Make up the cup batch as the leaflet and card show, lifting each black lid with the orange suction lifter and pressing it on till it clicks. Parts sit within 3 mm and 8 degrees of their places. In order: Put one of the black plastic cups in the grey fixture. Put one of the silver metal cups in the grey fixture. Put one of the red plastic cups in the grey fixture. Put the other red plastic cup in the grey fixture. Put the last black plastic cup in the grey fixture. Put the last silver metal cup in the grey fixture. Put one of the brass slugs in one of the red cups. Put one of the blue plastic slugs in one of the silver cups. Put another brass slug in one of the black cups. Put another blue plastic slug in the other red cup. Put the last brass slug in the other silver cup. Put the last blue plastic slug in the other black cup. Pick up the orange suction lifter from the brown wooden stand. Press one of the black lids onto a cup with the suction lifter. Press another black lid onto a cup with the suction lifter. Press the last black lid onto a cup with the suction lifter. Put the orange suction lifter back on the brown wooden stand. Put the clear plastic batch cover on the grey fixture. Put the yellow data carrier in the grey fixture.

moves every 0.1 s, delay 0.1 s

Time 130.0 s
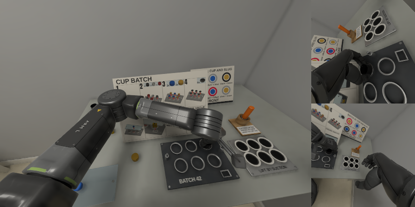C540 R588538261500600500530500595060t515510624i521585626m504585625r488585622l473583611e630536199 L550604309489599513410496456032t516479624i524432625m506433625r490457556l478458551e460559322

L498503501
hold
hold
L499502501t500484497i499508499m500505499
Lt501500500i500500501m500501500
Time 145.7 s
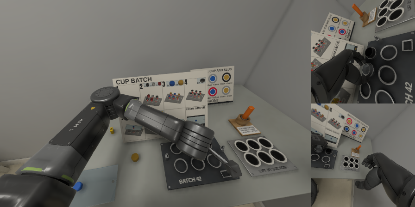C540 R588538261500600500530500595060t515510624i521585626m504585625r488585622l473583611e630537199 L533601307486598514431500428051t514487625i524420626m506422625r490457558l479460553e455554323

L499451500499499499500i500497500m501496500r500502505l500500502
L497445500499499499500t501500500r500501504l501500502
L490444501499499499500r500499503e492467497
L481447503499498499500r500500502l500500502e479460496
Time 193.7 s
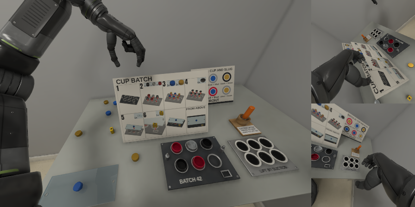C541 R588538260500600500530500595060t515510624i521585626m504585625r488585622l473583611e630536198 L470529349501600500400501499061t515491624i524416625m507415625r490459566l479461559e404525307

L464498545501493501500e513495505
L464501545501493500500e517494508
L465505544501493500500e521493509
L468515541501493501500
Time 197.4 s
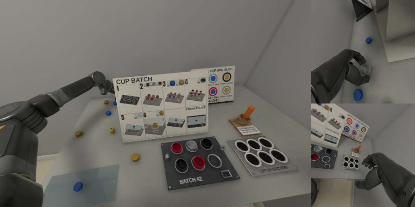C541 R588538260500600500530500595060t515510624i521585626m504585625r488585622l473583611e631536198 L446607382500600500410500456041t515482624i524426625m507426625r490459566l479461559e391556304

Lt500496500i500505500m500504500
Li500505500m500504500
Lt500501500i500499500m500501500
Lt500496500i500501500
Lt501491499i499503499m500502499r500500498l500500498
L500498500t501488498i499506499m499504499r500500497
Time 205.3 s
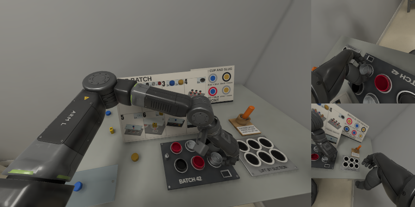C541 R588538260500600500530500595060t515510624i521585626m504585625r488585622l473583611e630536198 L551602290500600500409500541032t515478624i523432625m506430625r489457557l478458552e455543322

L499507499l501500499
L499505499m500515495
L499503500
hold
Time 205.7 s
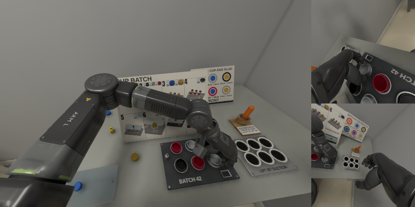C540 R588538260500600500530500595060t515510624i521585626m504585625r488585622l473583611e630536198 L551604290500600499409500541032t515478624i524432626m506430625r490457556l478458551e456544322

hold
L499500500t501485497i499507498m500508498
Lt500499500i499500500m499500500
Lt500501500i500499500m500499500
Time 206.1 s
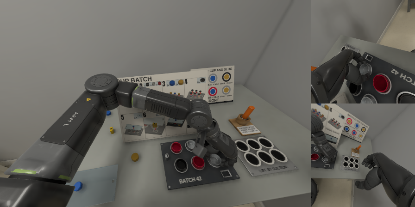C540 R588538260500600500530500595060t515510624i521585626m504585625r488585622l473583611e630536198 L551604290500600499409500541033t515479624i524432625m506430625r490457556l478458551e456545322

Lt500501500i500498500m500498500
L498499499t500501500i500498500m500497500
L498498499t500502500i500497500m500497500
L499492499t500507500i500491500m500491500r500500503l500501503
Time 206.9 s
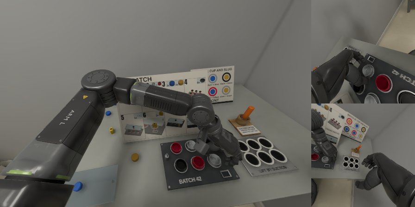C540 R588538260500600500530500595060t515510624i521585626m504585625r488585622l473583611e630536198 L551596290500600500409500541053t515487625i524420626m506419625r490459563l479461557e455539322

L499482499r500500502l500500502
L499490500r500500502l500500502
hold
Lr500500502
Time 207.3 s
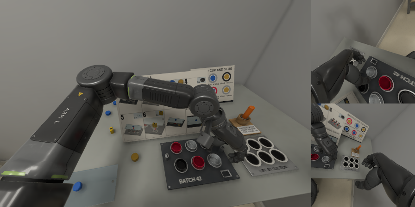C541 R588538260500600500530500595060t515510624i521585626m504585625r488585622l473583611e630536198 L551592290500600500409500541052t515487625i524420626m506419625r490459566l478461559e455537321

L499499499
hold
Li500498500m500501500
Lt500506501i498492501m499510497
Lt500515501i495483501m499529479
Lt500521499i494480499m500534460
Lt500518498i494484497m501523457
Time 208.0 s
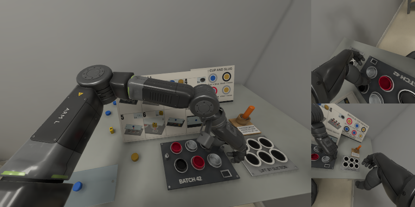C541 R588538260500600500530500595060t515510624i521585626m504585625r488585622l473583611e630536198 L551592290500600500409500541059t515498626i520406627m505442612r490459566l478461559e455537321

Li496492497m501508476
Lm501502492
Lm500500495
hold
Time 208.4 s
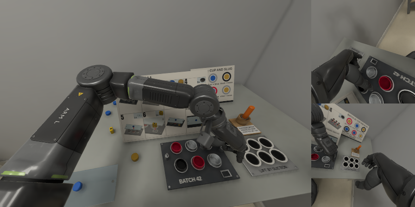C541 R588538260500600500530500595060t515510624i521585626m504585625r488585622l473583611e630536198 L551592290500600500409500541069t515511623i515397625m506457578r490459566l478461559e455537321

hold
L492499500t500493501i500503501
L483499501t500487501i500508501
L470499502t500485501i500512501
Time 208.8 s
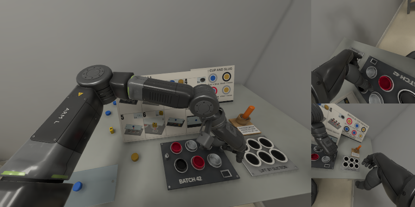C541 R588538260500600500530500595060t515510624i521585626m504585625r488585622l473583611e630536198 L549592290500600500409500541065t515508624i515399625m506456574r490459566l478461559e452537322

L460500503t500487500i500510499e462500501
L450500504t500488500i500509499e453498498
L445500504t500493500i500510500
L441501504t500495500i500506500
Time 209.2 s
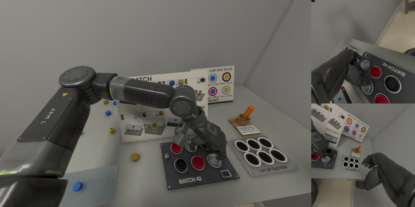C540 R588538260500600500530500595060t515510624i521585626m504585625r488585622l473583611e630536198 L533592292500600500409500541040t515490624i515414625m506456574r490459566l478461559e433538321

L441501505500500500500t500499500i500501500
L441501505t500494500i500504500m500500499r500500499l501500499e440508481
L440501505t500499500i500502500m500500501r500501500l501500500e440507475
L441500504t500499500i500503500m500500501
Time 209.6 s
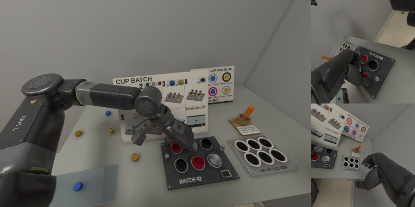C540 R588538260500600500530500595060t515510624i521585626m504585625r488585622l473583611e630536198 L510593295501600500409501540033t515486624i515419625m506456574r490459566l479461559e408542314

L440501505500500501500t500501500i499500500
L441502505
L444504505i500499500
L451509504
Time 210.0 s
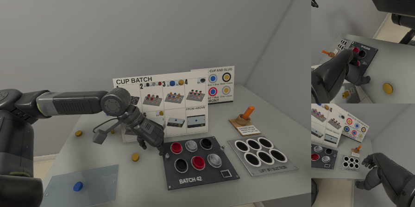C540 R588538260500600500530500595060t515510624i521585626m504585625r488585622l473583611e630536198 L487594297501600500408501540033t515486624i515420625m506456575r490460566l479461559e386548299

L462513503
L476516503
L489515502
L497510501
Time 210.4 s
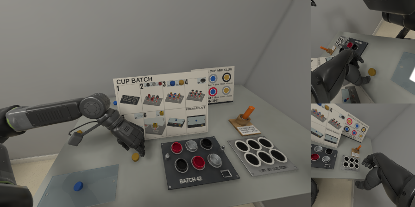C540 R588538260500600500530500595060t515510624i521585626m504585625r488585622l473583611e631536198 L473599298501600500409501540033t515486624i515420625m506456575r490460566l479461559e378551290

L500505501
hold
hold
hold
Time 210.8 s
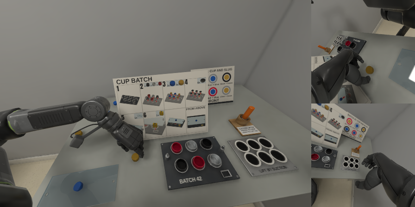C540 R588538260500600500530500595060t515510624i521585626m504585625r488585622l473583611e630536198 L473602298500600500409500540033t515486624i515420625m506456575r490460566l479461559e378552290

hold
hold
hold
L500500500
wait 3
L500505499t500495500i500505500
L500511498
L500515498t500495500i500505500
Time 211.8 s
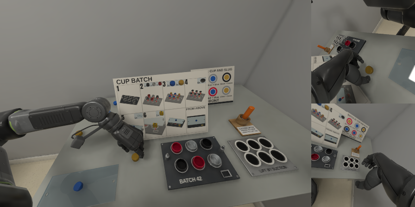C540 R588538260500600500530500595060t515510624i521585626m504585625r488585622l473583611e630536198 L473604298500600500409500540028t515483624i515423625m506456575r490460566l479461559e378552290

L500515499t500496500i500505500e501500501
L500511499t500496500i500505500
L500506500t500496500i500505500
L500503500t500496500i500505500
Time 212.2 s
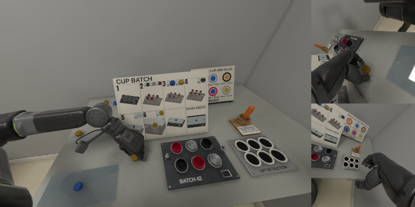C540 R588538260500600500530500595060t515510624i521585626m504585625r488585622l473583611e630536198 L473608297500600500409500540021t515478625i515429626m506456575r490460566l479461559e378552290

Lt500496500i500505500
Lt500496500i500505500
Lt500495500i500505500
Lt500497499i500503499m500500499
Lt500493498i501507498m500500498r500499498l500500499
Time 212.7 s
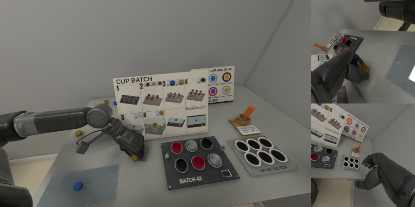C540 R588538260500600500530500595060t515510624i521585626m504585625r488585622l473583611e630536198 L473609297500600500409500540015t515475625i515433626m506456574r490460566l479461559e378552290

Lt500489497i501511497m500500497r500500497l500500497
L500498500i501511497m500500497r500500497
L500492500t501488498i501512497m500500497r500500497l501500497
L501484500500499500500m500500497r500500497
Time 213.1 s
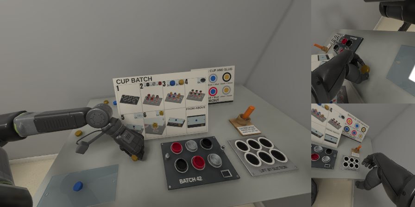C540 R588538260500600500530500595060t515510624i521585626m504585625r488585622l473583611e630536198 L473608297500600500409500540014t515474624i515434625m506456571r490460563l479461556e378552290

L505473501500495500500m500500497r500500497l500499498
L513465502500490500500t501488497m500500497r500500497l500500498
L529465504500486500500
L543472506500485500500m500500497r500499497l500499498
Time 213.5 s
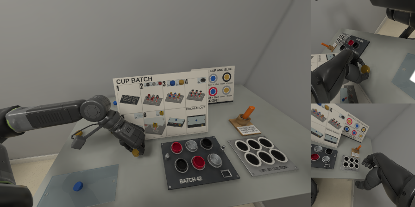C540 R588538260500600500530500595060t515510624i521585626m504585625r488585622l473583611e631536198 L479596298500600500404500529014t515474624i515434625m506456567r490460559l479460553e381549293

L553483509500484500500e540479540
L557492510500484500500t501489497m500500497l500499498
L557499509500484500500
L556503508500484499500m500499498r500499499l500499499
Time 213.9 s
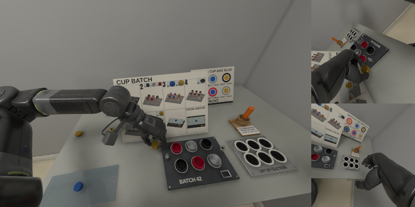C540 R588538261500600500530500595060t515510624i521585626m504585625r488585622l473583611e630536198 L501592302499600500400499508014t515474624i515434625m507456564r490459557l478459551e399542309

L548508508500485499500
L538513506501488499500e540496519
L522516504501492499500r499499499e524500511
L509516502
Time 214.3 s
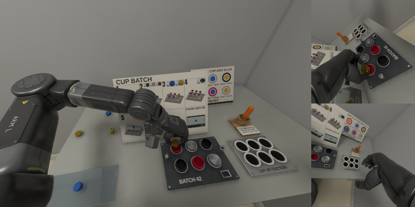C540 R588538260500600500530500595060t515510624i521585626m504585625r488585622l473583611e630536198 L517596304500600500400500491015t515474624i515434625m507455563r490458556l478458551e416539317

L500511501
L498505500
L498501500500499500500
L499500499
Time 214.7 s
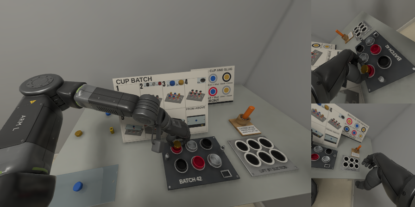C540 R588538260500600500530500595060t515510624i521585626m504585625r488585622l473583611e630536198 L517599304500600500401500489015t515474624i515434625m507455563r490458556l478458551e417541318

hold
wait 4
L498499500
hold
hold
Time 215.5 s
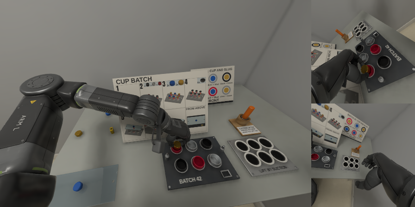C540 R588538260500600500530500595060t515510624i521585626m504585625r488585622l473583611e630536198 L517599304500600500401500489015t515474624i515434625m507455563r490458556l478458551e416541318

L499499499
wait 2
L499501499
L499504499
L499504499
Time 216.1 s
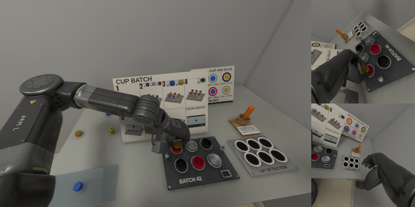C540 R588538260500600500530500595060t515510624i521585626m504585625r488585622l473583611e630536198 L517600304500600500401500489015t515474624i515434625m507455563r490458556l478458551e416541318

L499503500
hold
hold
hold
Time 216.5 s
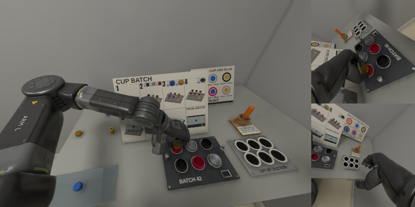C540 R588538260500600500530500595060t515510624i521585626m504585625r488585622l473583611e630536198 L517601304500600500401500489015t515474624i515434625m507455563r490458556l478458551e416542318

Lt500492498i502509498r500499500
L499500500t500497499i501503499
Lt500501500i500499500r500501500
Lt500501500r500501500
Lt500502500i499498500
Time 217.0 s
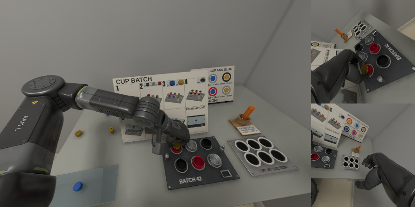C540 R588538260500600500530500595060t515510624i521585626m504585625r488585622l473583611e630536198 L517601304500600500401500489017t515476624i515432625m507455563r490458556l478458551e416542318

L499498499t500502500i500498500
L498492499500499500500t500505500i500494500m500500502r500500501l500501501
L495484500500497500500t500510500i500489500m500501506r500502503
L485476503500493499500m500502507r500501506l501502505
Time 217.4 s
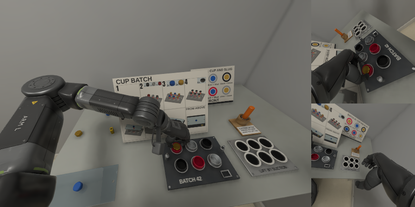C540 R588538260500600500530500595060t515510624i521585626m504585625r488585622l473583611e630536198 L517599304500600500401500488023t515479624i515428626m507455564r490458557l478459551e416540317

L473472505500488499500m500501507l501501503
L460471508500484500500m500500505r500500503l501501506
L452472509500482500500m500499504r500500502e455489471
L448474510500481500500r500500502l500501504
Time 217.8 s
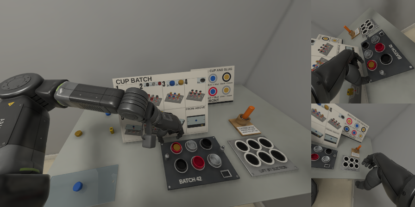C540 R588538260500600500530500595060t515510624i521585626m504585625r488585622l473583611e630536198 L505589307500600500404501471033t515487624i515420625m507457573r490460562l479460557e401537309

L446475511500481500500r500500502
L446475511500481501500r500500502
L446476511500481501500r500500502
L446476511499481501500
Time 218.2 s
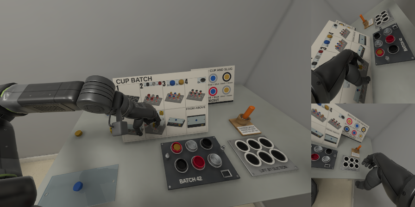C541 R588538260500600500530500595060t515510624i521585626m504585625r488585622l473583611e630536198 L484578311501600501416501446034t515487624i515420625m507456574r490460565l478461560e382539293

L446476511499481501500
L446476512500481501500
L447476512500481500500
L447476512500481500500
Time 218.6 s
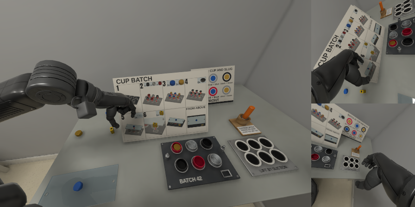C540 R588538260500600500530500595060t515510624i521585626m504585625r488585622l473583611e631536198 L462569316501600501433501426034t515487624i515420625m507456574r490460566l478461560e371545278

L447476511499481501500
L447475512499481501500
L446475512500480501500
L446476513500480501500
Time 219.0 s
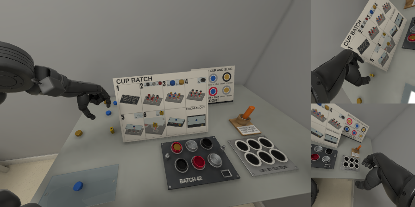C540 R588538260500600500530500595060t515510624i521585626m504585625r488585622l473583611e631536198 L441560321501600500455501411034t515487624i515420625m507456574r490460566l478461560e367551269

L447479515500482501500
L449488521500487501500
L455500528
L469518535499498501500
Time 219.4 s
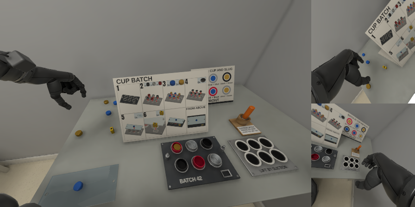C540 R588538260500600500530500595060t515510624i521585626m504585625r488585622l473583611e631536198 L420553328501600501475501403034t515487624i515420625m507456574r490460566l478461560e366553265

L486534538
L500543539
L507547537
L510547536
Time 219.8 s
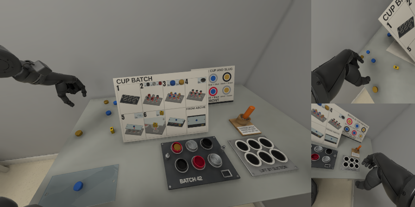C541 R588538260500600500530500595060t515510624i521585626m504585625r488585622l473583611e631536198 L415567342501600499476499403034t515487624i515420625m507456574r490460566l478461560e366553265

L509547536
L509547535
L509546534
L509541530
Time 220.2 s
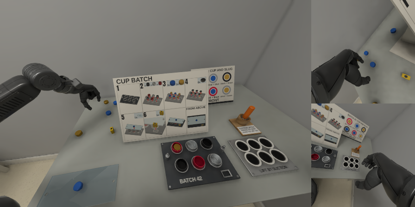C541 R588538260500600500530500595060t515510624i521585626m504585625r488585622l473583611e631536198 L419586356500600499476499403034t515487624i515420625m507456574r490460566l478461560e368552271

L508535524e506496517
L506527516e504496512
L504519509e502497507
L502511504e500500503
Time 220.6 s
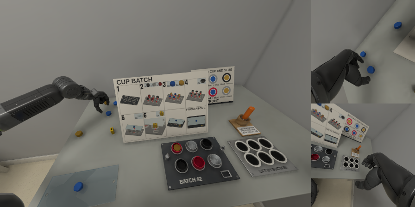C540 R588539261500600500530500595060t515510624i521585626m504585625r488585622l473583611e631537198 L421600365500600499476500403034t515487624i515420625m507456574r490460566l478461560e371552277

L501505501e500501502
hold
hold
L500499500
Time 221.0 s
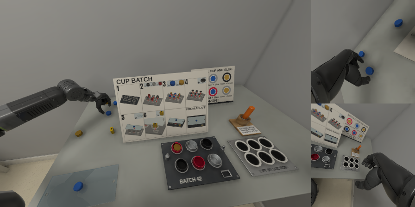C540 R588538260500600500530500595060t515510624i521585626m504585625r488585622l473583611e631536198 L421601366500600500476500403034t515487624i515420625m507456574r490460566l478461560e371551277

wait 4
L502499500
hold
hold
hold
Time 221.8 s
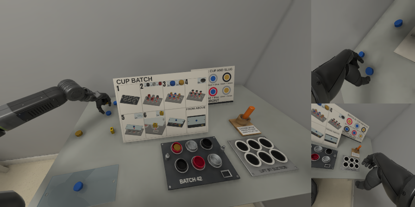C540 R588538260500600500530500595060t515510624i521585626m504585625r488585622l473583611e631536198 L422601366500600500476500403034t515487624i515420625m507456574r490460566l478461560e371551277

L500506499t500497500i500503500
L500512499t500495500i500505500
L500516499501500501500i500505500
L500514500t500496500i500505500
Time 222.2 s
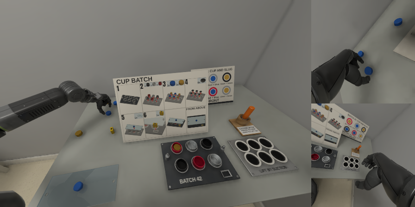C540 R588538260500600500530500595060t515510624i521585626m504585625r488585622l473583611e631536198 L422605366500600500476500403029t515484624i515423625m507456574r490460566l478461560e371552277

L500511500t500496500i500506500
L500507499t500496500i500506500
Lt500496500i500506500
Lt500496500i500506500
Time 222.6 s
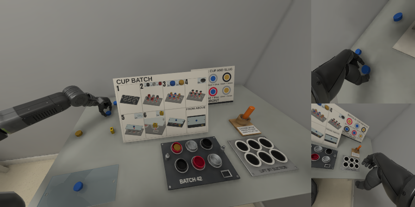C540 R588538260500600500530500595060t515510624i521585626m504585625r488585622l473583611e631536198 L422609366500600501476501403021t515479624i515430626m507456574r490460566l478461560e371552277

Lt500496500i500506500
Lt500496500i501506500
Lt500498500i500504499
Lt500493499i501507498m500500498r500500498l501500498
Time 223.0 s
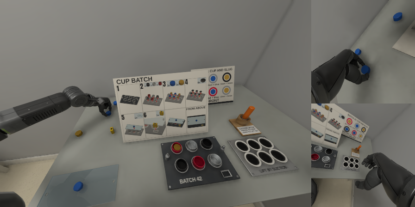C540 R588538260500600500530500595060t515510624i521585626m504585625r488585622l473583611e631536198 L422609366500600501476501403017t515477625i515435626m507456574r490460566l478461560e371552277

L500500500t501489497i502511496m500500497r500500497
Lt501488497m500500497r500500497l501499497
Lt501486497i501512497m500500497r500500497
Lt501487497i501512497m500500497r500500497l501500497
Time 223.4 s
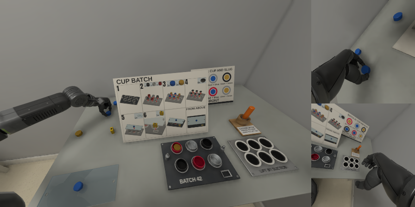C540 R588538260500600500530500595060t515510624i521585626m504585625r488585622l473583611e631536198 L421609366500600501476501403015t515476624i516436625m507456571r490460563l479461557e371552277

Lm500500497r500500497l500500498
Lm500500497r500500497l500500498
Lm500500497r500499497l500500498
L501495500
